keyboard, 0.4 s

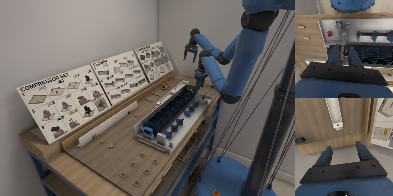R 355 442 1562, -10 99 14, -84 -16 53, 75. L 347 514 1148, -2 99 13, -72 7 -69, 33. Base. Camera 666, -1 46 89, 100 2 0

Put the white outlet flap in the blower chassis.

L> a78 r8 w1 k1 e14 j3 z2
